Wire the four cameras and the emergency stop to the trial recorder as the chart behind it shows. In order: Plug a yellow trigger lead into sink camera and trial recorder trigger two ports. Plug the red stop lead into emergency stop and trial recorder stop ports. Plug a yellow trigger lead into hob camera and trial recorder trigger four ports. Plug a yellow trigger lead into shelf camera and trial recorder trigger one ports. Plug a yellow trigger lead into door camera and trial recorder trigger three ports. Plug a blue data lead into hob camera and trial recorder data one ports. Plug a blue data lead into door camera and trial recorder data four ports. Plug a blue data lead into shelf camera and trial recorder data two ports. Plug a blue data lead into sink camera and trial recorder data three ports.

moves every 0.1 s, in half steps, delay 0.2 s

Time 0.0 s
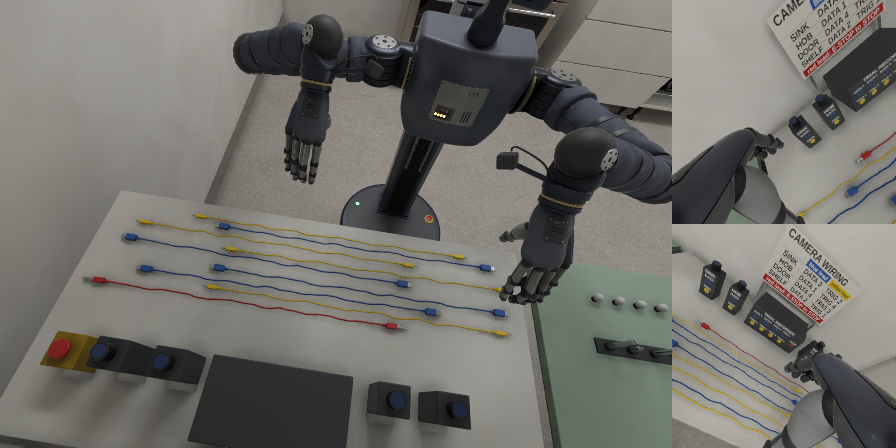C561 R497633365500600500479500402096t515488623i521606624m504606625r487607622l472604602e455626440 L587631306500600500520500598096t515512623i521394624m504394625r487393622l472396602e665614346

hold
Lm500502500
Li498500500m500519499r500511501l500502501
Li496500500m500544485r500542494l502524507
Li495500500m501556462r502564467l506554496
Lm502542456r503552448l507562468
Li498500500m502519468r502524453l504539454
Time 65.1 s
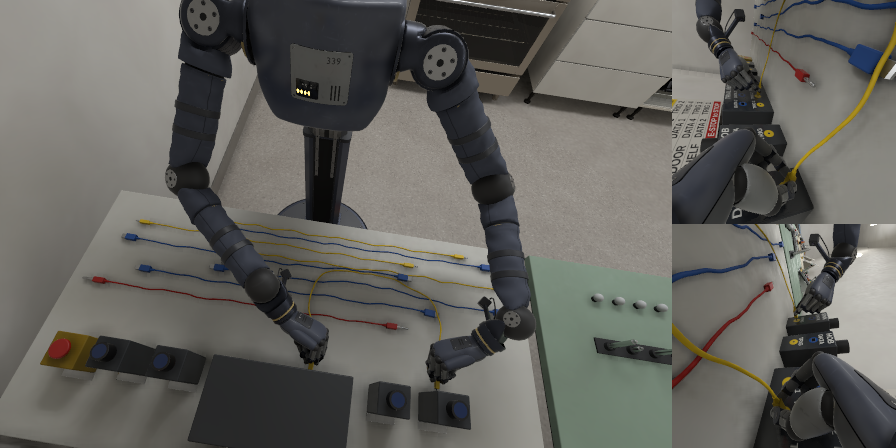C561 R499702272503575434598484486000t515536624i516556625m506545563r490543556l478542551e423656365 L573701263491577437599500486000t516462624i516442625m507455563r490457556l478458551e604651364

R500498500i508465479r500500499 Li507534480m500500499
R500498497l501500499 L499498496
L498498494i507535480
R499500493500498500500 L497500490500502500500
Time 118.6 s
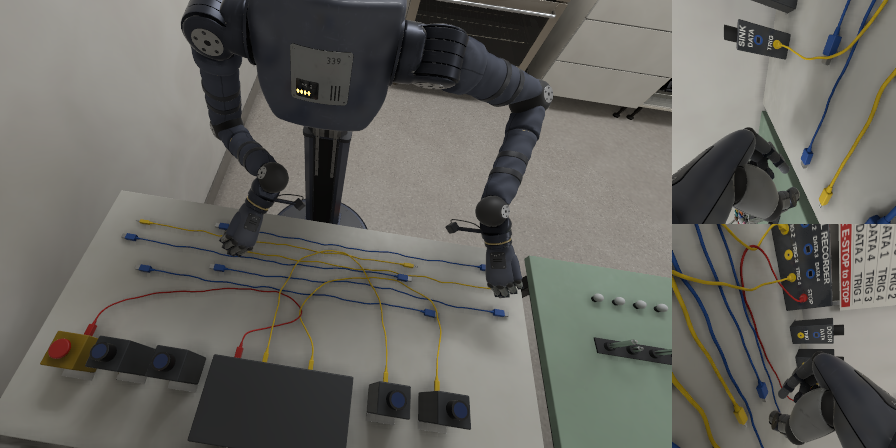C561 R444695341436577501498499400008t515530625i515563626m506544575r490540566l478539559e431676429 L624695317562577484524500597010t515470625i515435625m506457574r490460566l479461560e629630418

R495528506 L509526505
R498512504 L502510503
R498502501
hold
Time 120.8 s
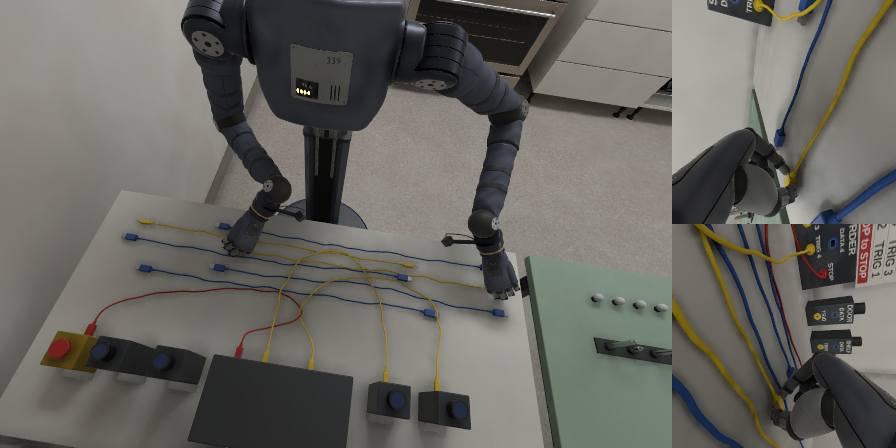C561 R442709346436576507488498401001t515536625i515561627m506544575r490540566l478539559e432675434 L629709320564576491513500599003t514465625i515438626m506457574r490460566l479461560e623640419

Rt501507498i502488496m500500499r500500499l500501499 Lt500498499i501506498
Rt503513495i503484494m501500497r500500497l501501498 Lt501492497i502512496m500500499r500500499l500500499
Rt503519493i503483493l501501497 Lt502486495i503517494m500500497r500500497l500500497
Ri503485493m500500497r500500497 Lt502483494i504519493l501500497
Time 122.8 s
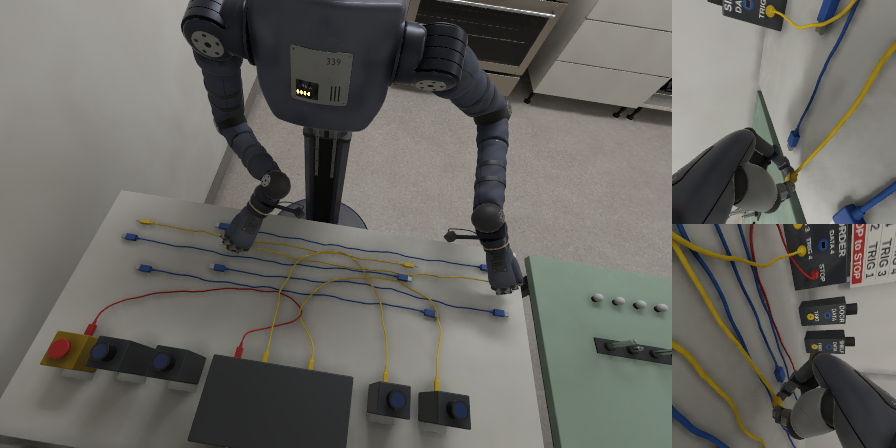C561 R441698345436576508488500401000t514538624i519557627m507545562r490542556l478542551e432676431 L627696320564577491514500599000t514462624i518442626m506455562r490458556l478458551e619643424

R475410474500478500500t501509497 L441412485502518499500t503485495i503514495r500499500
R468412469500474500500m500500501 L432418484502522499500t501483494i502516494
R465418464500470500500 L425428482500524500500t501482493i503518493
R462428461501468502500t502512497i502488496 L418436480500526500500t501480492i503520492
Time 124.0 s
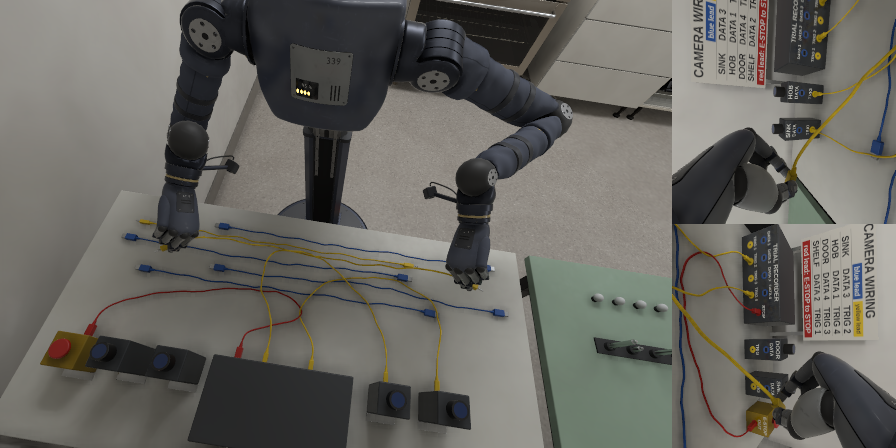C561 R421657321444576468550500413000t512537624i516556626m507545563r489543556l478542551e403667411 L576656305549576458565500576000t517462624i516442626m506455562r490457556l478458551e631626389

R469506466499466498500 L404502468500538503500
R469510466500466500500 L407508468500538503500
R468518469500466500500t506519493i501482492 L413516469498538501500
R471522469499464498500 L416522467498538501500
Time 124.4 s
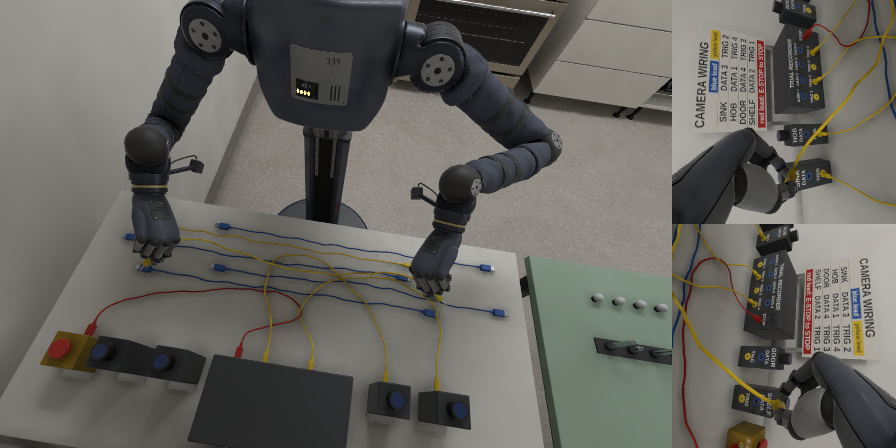C561 R414657313454576455571500429000t510537624i519555626m507545563r489543556l478542551e392660412 L556655298536577447583499556000t517462624i516442626m506455562r490457556l478458551e623637376

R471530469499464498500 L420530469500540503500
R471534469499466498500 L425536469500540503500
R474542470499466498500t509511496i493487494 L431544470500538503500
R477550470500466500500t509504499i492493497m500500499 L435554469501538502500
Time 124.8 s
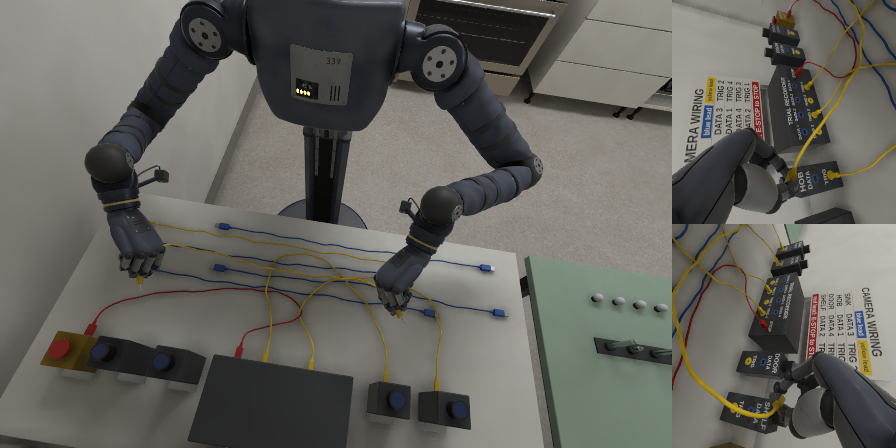C561 R408663306468577444587500450000t507545621i527550624m507545563r489543556l478542551e385653413 L537660291519576439596499529000t517462624i516442626m506455562r490457556l478458551e614643367

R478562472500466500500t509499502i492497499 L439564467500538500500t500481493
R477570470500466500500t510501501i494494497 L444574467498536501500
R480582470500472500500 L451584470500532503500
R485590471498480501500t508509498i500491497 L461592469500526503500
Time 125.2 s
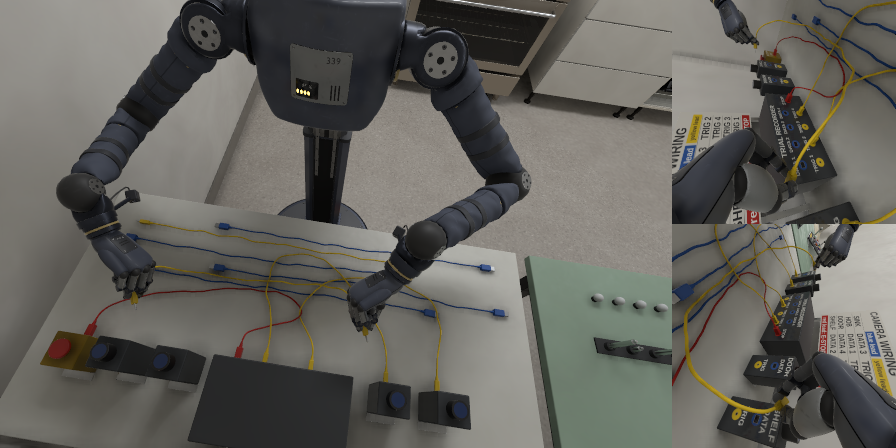C561 R403675299483577438596500474000t506539623i519555626m507545562r489543556l478542551e384652408 L523673284502577436600499502000t516462624i516442626m506455562r490457556l478458551e607646360

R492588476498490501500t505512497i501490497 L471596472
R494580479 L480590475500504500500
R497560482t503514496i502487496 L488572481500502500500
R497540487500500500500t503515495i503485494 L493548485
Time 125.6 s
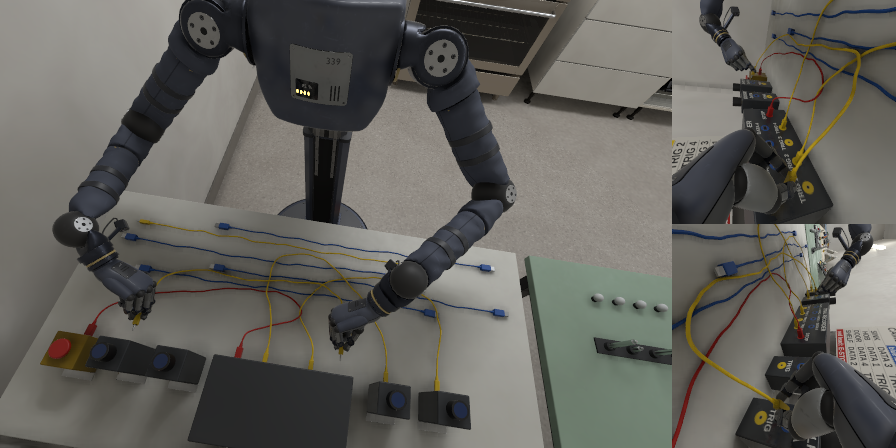C561 R401694293491576436599500486000t509536624i516556626m507545562r489543556l478542551e390656401 L515693277492577436599500487000t515462624i516442626m506455562r490457556l478458551e598650356

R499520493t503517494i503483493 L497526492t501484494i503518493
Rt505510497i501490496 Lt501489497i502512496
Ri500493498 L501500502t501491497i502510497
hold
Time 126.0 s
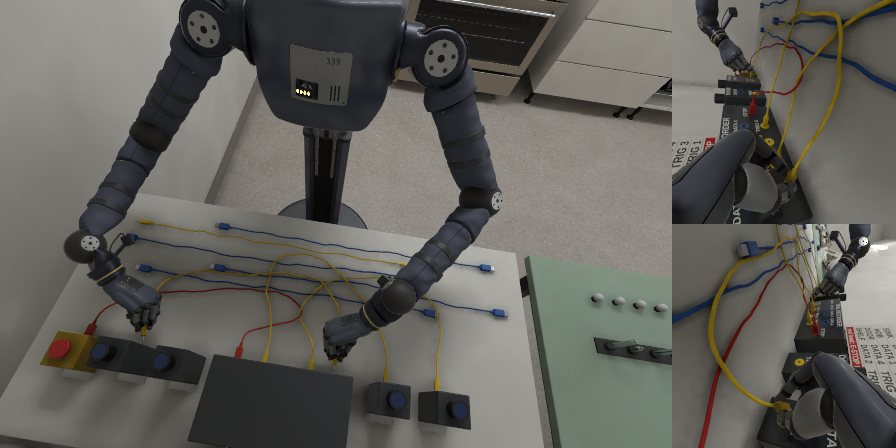C561 R400702290491576436599499486000t503538623i517553625m507545562r489543556l478542551e393657398 L513702274491577436599500486000t515462624i516442626m506455562r490457556l478458551e595652356

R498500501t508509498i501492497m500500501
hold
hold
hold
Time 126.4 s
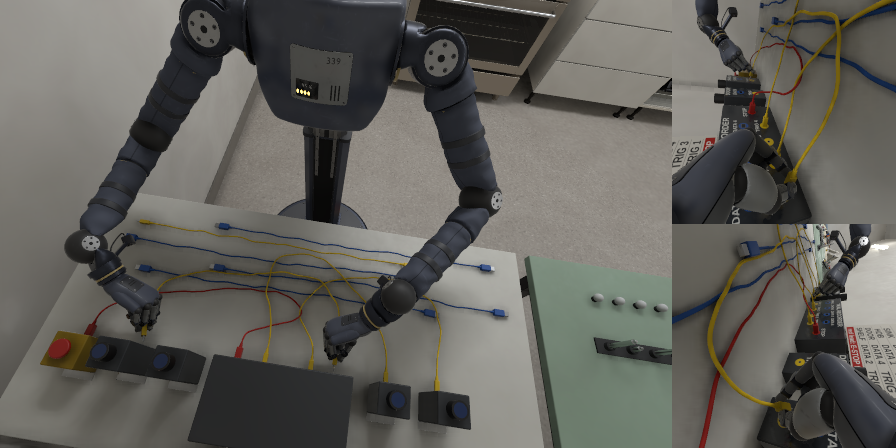C561 R400702290491576436599500486000t505537623i516555626m507545563r489543556l478542551e393657398 L513702274491577436599500486000t515463625i516442626m506455562r490457556l478458551e595652356

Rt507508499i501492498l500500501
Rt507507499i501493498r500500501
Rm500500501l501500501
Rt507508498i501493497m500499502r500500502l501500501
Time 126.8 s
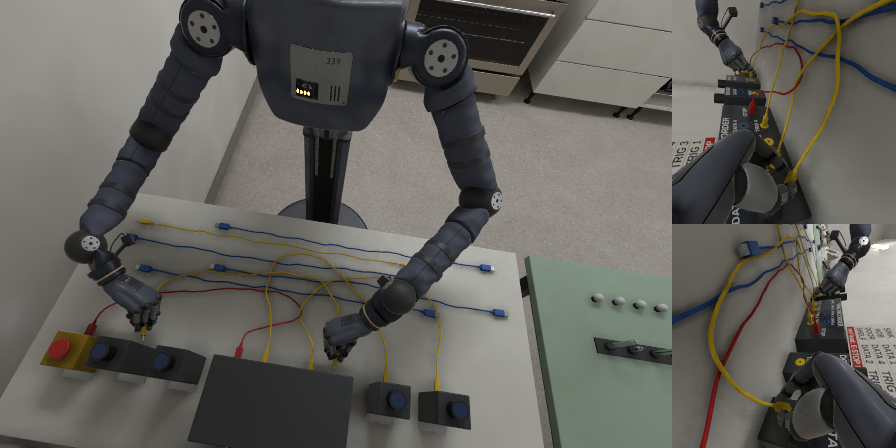C561 R400702290491576436599500486000t506537623i516555626m507545563r489543556l478542551e393657398 L513702274491577436599500486000t515463625i516442626m506455562r490457556l478458551e595652356

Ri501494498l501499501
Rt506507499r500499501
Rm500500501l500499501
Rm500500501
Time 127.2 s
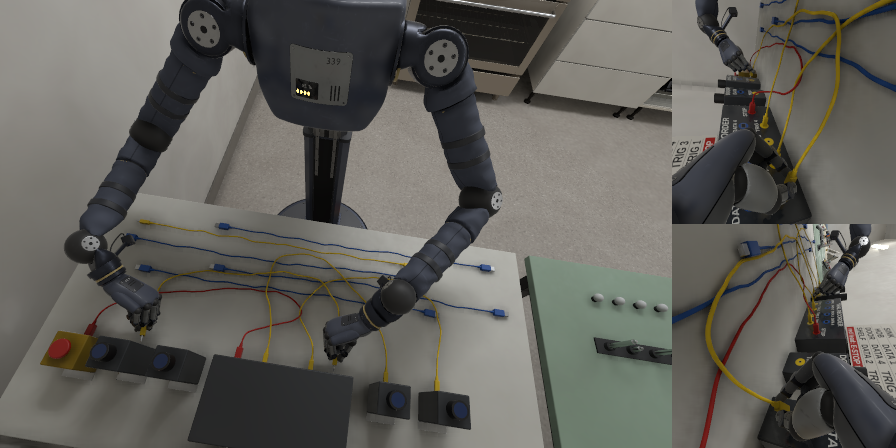C561 R400702290491576436599500486000t507536624i516555626m507544565r490543558l478541552e393657398 L513702274491577436599500486000t515463625i516442626m506455562r490457556l478458551e595652356

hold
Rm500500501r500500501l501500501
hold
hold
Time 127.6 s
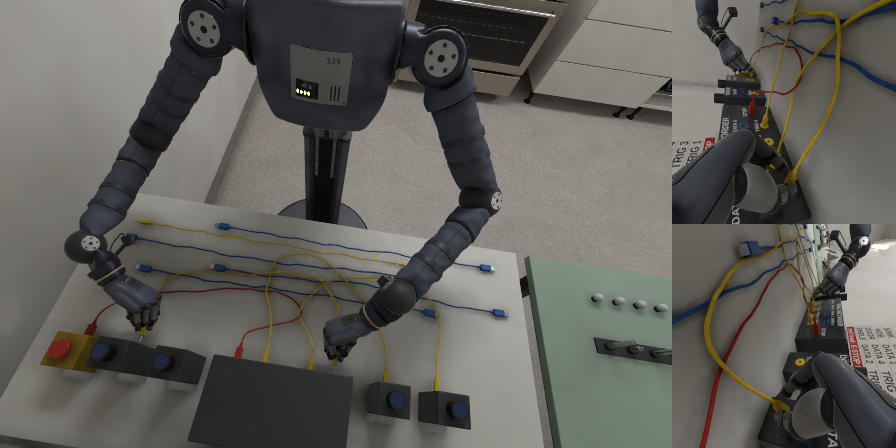C561 R400702290491576436599500486000t508535624i516556626m507544566r490542559l479540553e393657398 L513702274491577436599500486000t515463625i516442626m506455562r490457556l478458551e595652356

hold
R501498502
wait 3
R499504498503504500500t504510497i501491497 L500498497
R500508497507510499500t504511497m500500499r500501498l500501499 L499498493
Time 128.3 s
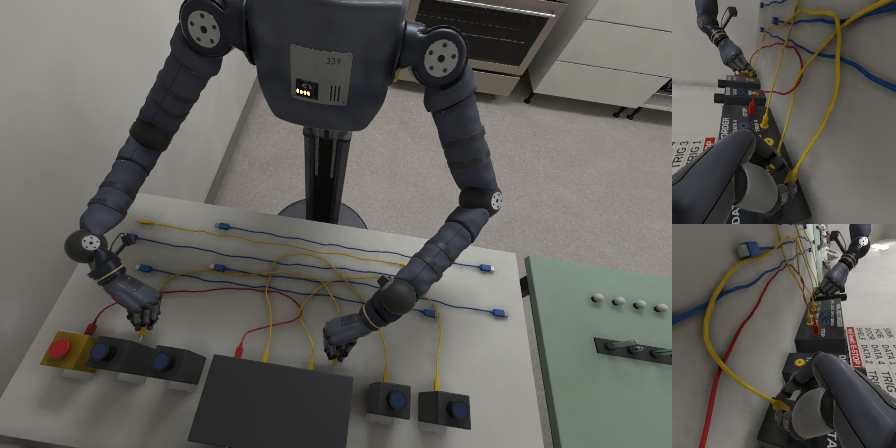C561 R400701290491576436599500486000t508535624i516556626m507544566r490542559l479540554e392657399 L513702274491577436599500486000t515463625i516442626m506455562r490457556l478458551e595652356

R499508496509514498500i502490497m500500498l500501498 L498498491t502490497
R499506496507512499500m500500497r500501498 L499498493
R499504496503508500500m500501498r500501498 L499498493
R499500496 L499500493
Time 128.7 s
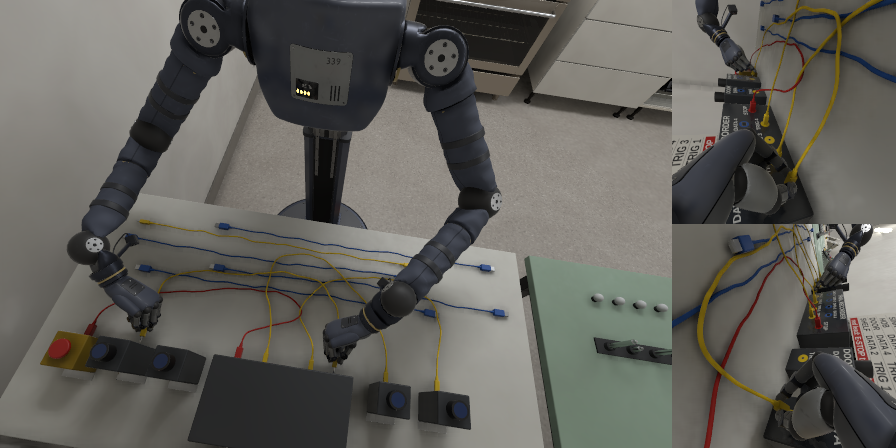C561 R400703290487580441598500478000t508536624i517555626m507544565r490543558l478541552e393657398 L513701273491577436599500486000t515463625i516442626m506455562r490457556l478458551e595652355

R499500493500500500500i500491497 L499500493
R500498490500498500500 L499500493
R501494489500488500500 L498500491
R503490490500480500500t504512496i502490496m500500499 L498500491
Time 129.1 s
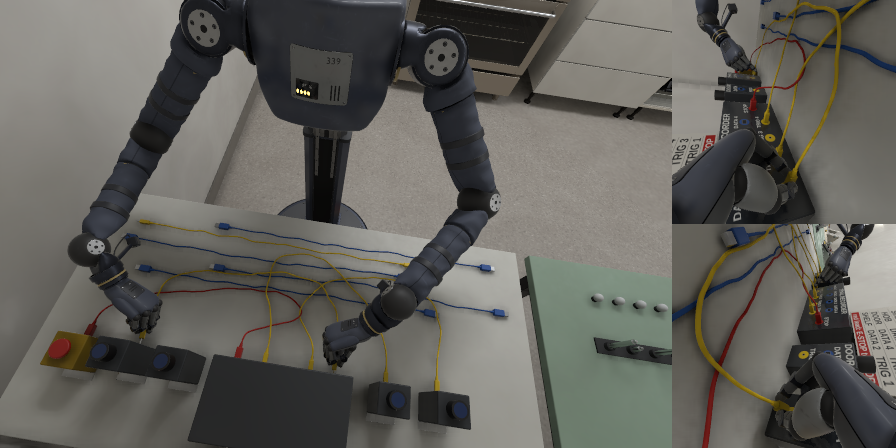C561 R399704288486580442597500477000t508536624i516555626m507545564r490543556l478541552e393657396 L513701271491577436599500486000t516463625i516442626m506455562r490457556l478458551e593652354

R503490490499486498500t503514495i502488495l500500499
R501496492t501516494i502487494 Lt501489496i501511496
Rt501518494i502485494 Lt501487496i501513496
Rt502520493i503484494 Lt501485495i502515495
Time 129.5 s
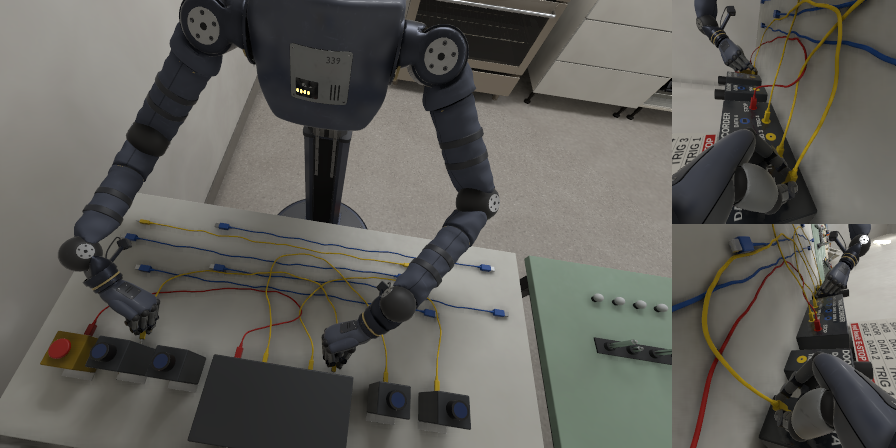C561 R400702288492580441599500486000t508536624i517554626m507545563r490543556l478541551e393656393 L513701270491577436599500486000t516463625i516442626m506455562r490457556l478458551e593651353

Rt504521493i503483493 Lt502484494i503517494
Rt506517495i502485494 Lt501482493i503519492
Rt514509499i500491496r500500499l500501500 Lt502481493i504521492
Rt516505501i501495498
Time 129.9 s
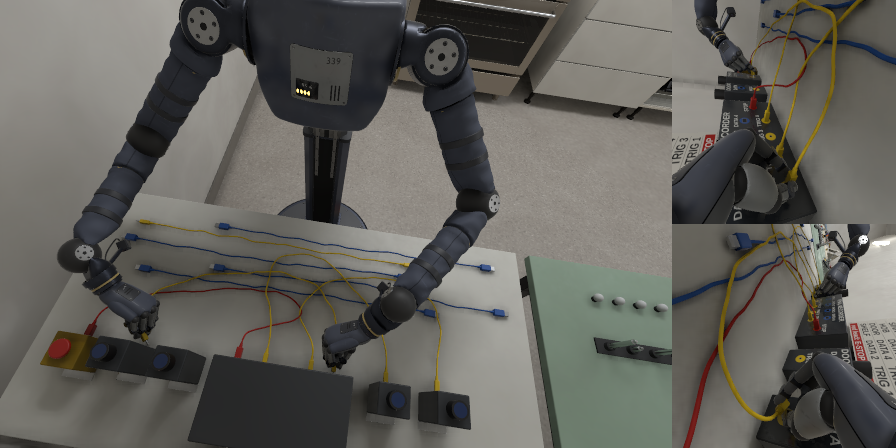C561 R400702287492580441599500486000t500541621i518551625m507545563r490543556l478541551e393656392 L513701270491577436599500486000t516462624i516442626m506455562r490457556l478458551e593651353

hold
Ri501495498 Lt500484494i495518492
Rt512509499 Lt502482493i493519491
Lt504481493i496520491
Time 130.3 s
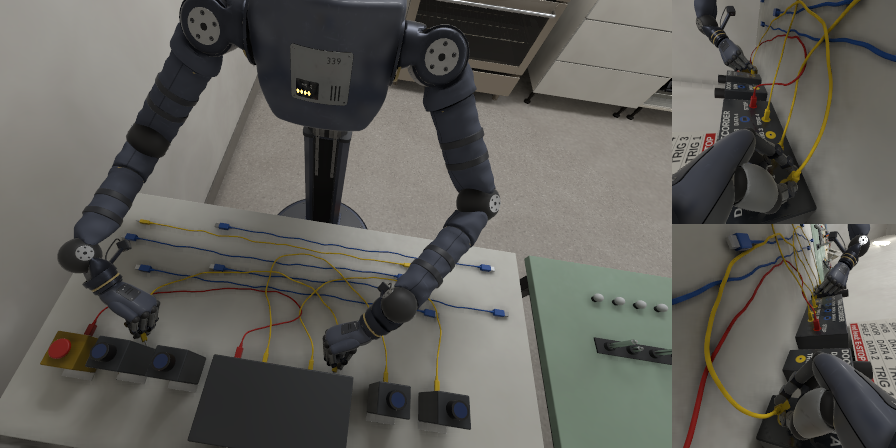C561 R400702287492580441599500486000t504537623i518552625m507545563r490543555l478542550e393656392 L513701270491576436599500486000t516462624i524444626m506455562r490457556l478458551e593651353

Lt507481493i504518493
Rt509510498 Li503517493
hold
R501500502
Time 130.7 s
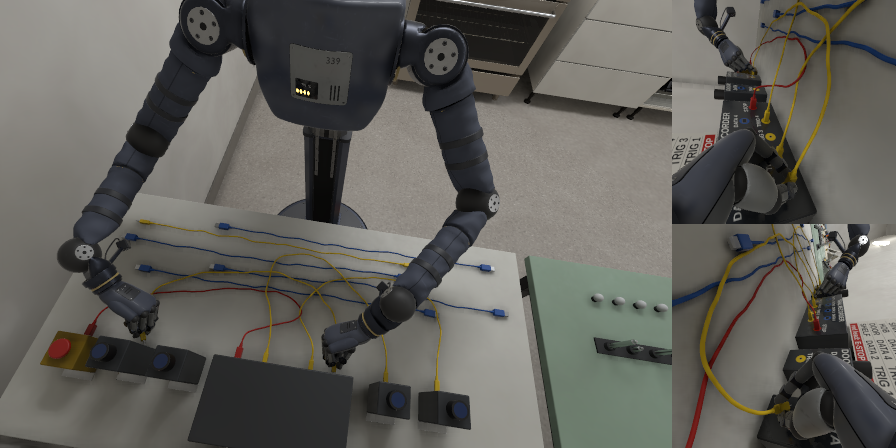C561 R400702287492580441599500486000t504536624i518552625m507545563r490543555l478542550e393656393 L513701270491577436599500486000t516463625i519443626m506455562r490457556l478458551e593651353

R502500509 Lt504479492i503518493
R501502512t509507499i500496499m500500501r500500501l501499501
R504500512m500499502r500499502l501499502
R503500510m500499503r500499503
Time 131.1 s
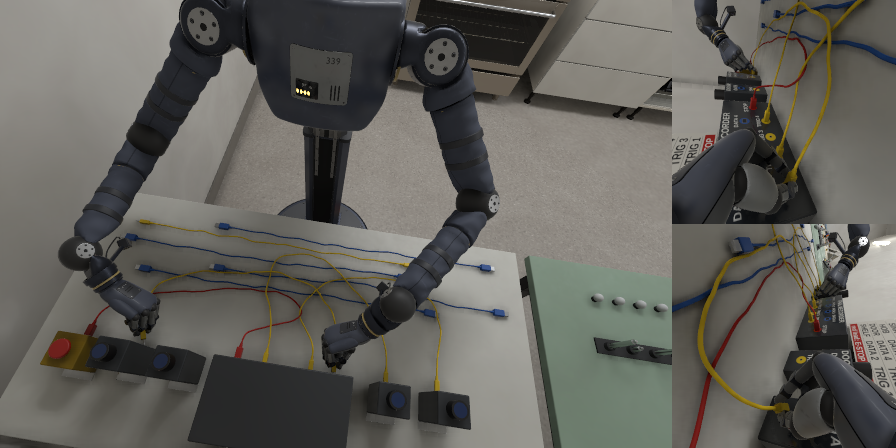C561 R400702289492580441599500486000t505536624i517553625m507545563r490543556l478542551e393656394 L513701270491577436599500486000t516463625i516443626m506455562r490457556l478458551e593651353

Rl501499502
Rt506507499m500500502
Rr500499501
Rm500500501l500500501
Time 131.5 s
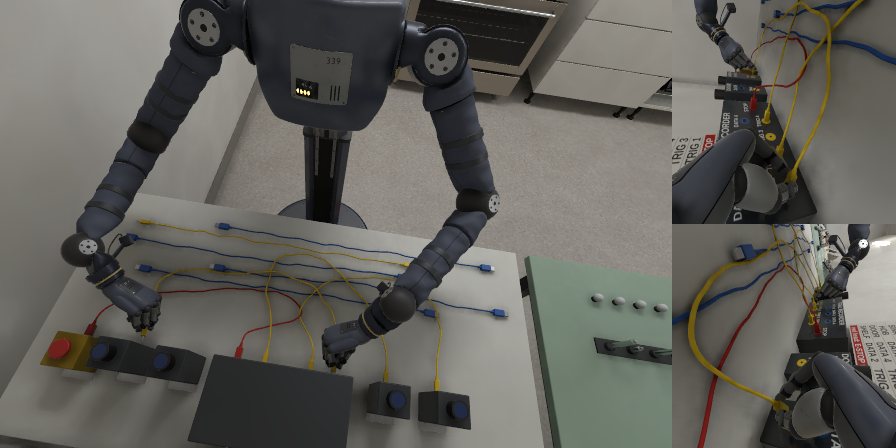C561 R400702290492580441599500486000t507536624i517555626m507544566r490542559l479540553e392656396 L513701270491577436599500486000t516463625i516443626m506455562r490457556l478458551e593651353

Rm500500501
hold
hold
R500500497503504500500
R498500497506510501500
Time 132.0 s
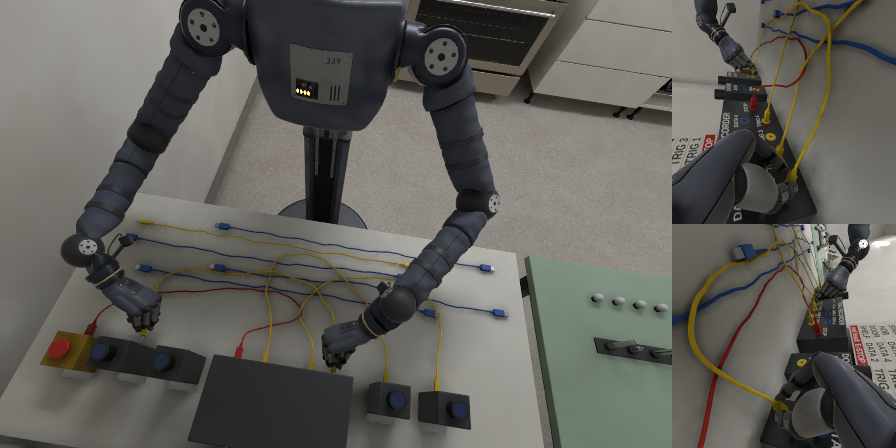C561 R400702290492580441599500486000t508535625i517555626m507544567r490541559l478540554e392656396 L513701270491577436599500486000t516463625i516443626m506455562r490457556l478458551e593651353

R498500497507512499500
R499502498507512499500
R499500496
R499500493
